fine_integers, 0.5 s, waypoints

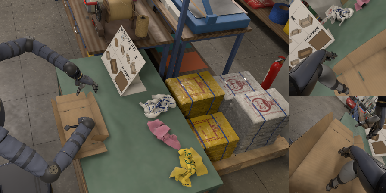R 503 -66 866, -1 2 -100, 8 100 2, 96, tips 15 -12 123, 21 106 124, 4 106 125, -12 107 122, -28 105 102. L 588 171 928, -9 -1 -100, -100 -1 9, 96, tips 15 12 123, 21 -106 124, 4 -106 125, -13 -107 122, -28 -104 102. Base. Camera 313 -1116 2270, 33 62 -72, 93 -36 11
50260,-6567,86567,-1177,-31304,-295,9600,1540,-1191,12314,2139,10608,12371,431,10606,12501,-1237,10684,12164,-2833,10461,10206,58818,17117,92794,21800,-21620,-971,9600,1523,1180,12286,2108,-10595,12413,429,-10596,12518,-1253,-10688,12155,-2798,-10441,10219,0,0,0

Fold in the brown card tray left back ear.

50260,-6567,83767,-1184,-31327,-287,9600,1463,-1220,12272,2136,10652,12324,432,10617,12500,-1239,10611,12191,-2848,10467,10203,58818,17117,92794,21790,-21673,-994,9600,1517,1194,12280,2111,-10564,12424,431,-10601,12513,-1256,-10692,12153,-2815,-10435,10223,-2,-1,-5
